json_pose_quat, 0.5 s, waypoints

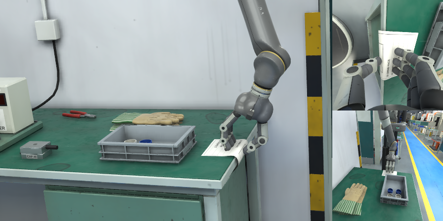R 457 57 831, 41 0 -91, 91 0 41, 29, tips 0 -28 176, 30 26 178, 0 24 177, -30 26 178. Camera 54 1615 1418, 36 -89 -27, -93 -35 -10
{"arm": {"position": [0.457, 0.057, 0.831], "rotation": [0.149, 0.691, 0.692, 0.146], "gripper": 0.029, "thumb": [0.000, -0.028, 0.176], "index": [0.030, 0.026, 0.178], "middle": [0.000, 0.024, 0.177], "ring": [-0.030, 0.026, 0.178]}}

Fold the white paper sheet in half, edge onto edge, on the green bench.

{"arm": {"position": [0.466, 0.056, 0.848], "rotation": [0.025, 0.706, 0.707, 0.024], "gripper": 0.032, "index": [0.030, 0.025, 0.178], "middle": [0.000, 0.028, 0.180]}}
